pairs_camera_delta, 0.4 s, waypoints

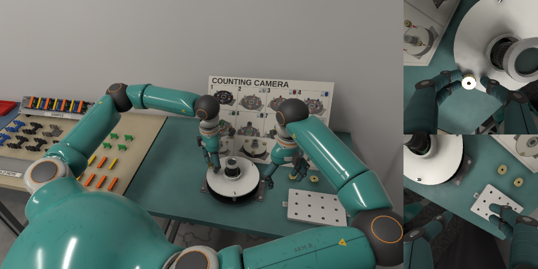R 232 128 823, 10 75 65, 93 -30 21, 67, tips 0 -43 145, 12 41 146, -12 41 146. L 38 99 973, 10 75 66, 28 61 -74, 33, tips 0 26 145, 12 -24 146, -12 -24 147. Base. Camera 789, -9 -75 -65

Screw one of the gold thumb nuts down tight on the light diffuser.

R: position x=+0 y=+0 z=+0 grip=+1 thumb thumb_x=+0 thumb_y=+0 thumb_z=+0 index index_x=+0 index_y=+1 index_z=+0 middle middle_x=+0 middle_y=+0 middle_z=+0 | L: position x=-5 y=+1 z=-1 rotation rx=-0.2 ry=-0.1 rz=+0.0 grip=-3 thumb thumb_x=+0 thumb_y=-3 thumb_z=+0 index index_x=+0 index_y=+2 index_z=+0 middle middle_x=+0 middle_y=+2 middle_z=+0
